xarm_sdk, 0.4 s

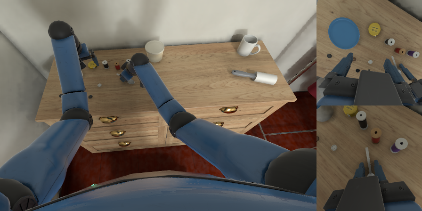R 666 122 19, 37 42 -83, 76 -65 1, 30. L 673 293 115, 23 3 -97, 25 -97 3, 94. Camera 96 -6 700, 49 -4 -87, -9 -100 0
right.set_servo_cartesian([666.0, 122.1, 19.0, 179.6, -34.0, 49.8])
right.set_gripper_position(271)
left.set_servo_cartesian([673.4, 292.8, 114.5, 178.1, -13.0, 15.0])
left.set_gripper_position(850)

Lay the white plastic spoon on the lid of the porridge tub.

right.set_servo_cartesian([665.8, 122.1, 18.9, 179.6, -34.1, 49.8])
right.set_gripper_position(0)
left.set_servo_cartesian([673.5, 292.8, 114.5, 178.1, -13.0, 15.0])
